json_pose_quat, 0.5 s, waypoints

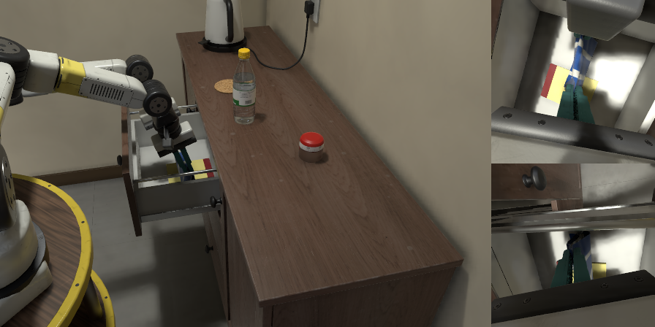R 684 -26 116, 24 -11 -96, -76 59 -26, 5. L 742 65 129, 12 -28 -95, -76 59 -27, 3. Camera -87 -698 884, 68 42 -60, 52 -85 0
{"right": {"position": [0.684, -0.026, 0.116], "rotation": [0.084, -0.440, 0.888, -0.104], "gripper": 0.005}, "left": {"position": [0.742, 0.065, 0.129], "rotation": [0.004, 0.424, -0.892, 0.154], "gripper": 0.003}}

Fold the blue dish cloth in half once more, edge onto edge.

{"right": {"position": [0.657, 0.000, 0.079], "rotation": [0.057, -0.425, 0.902, -0.052], "gripper": 0.000}, "left": {"position": [0.722, 0.086, 0.090], "rotation": [0.031, 0.415, -0.904, 0.099], "gripper": 0.000}}
